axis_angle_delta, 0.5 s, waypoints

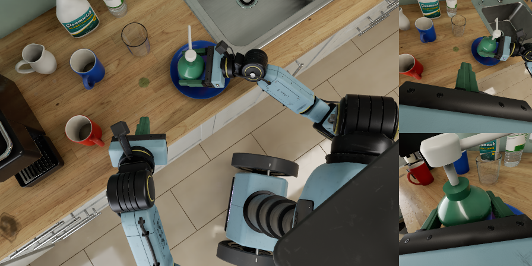R 421 -396 991, 95 8 -30, 9 -100 -1, 82. L 465 -178 1169, 17 -72 -68, -97 -22 -1, 0. Camera 310 -57 1864, 4 -17 -98, -98 -18 -1

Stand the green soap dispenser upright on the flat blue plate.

right position: -2.6 -2.8 -3.1; rotation: 0.02 -0.01 -1.00 2.2; gripper: 7.0
left position: -0.1 0.0 0.0; rotation: 0.14 0.55 0.82 0.6
